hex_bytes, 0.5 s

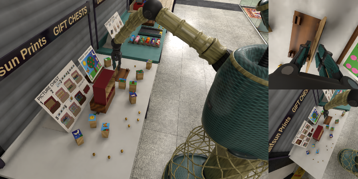R -107 906 1318, 0 100 0, -97 0 22, 26. Base. Camera 987, 3 66 75, 100 -5 0

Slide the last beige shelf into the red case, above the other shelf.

8027FF84080D7FE803D30800800800
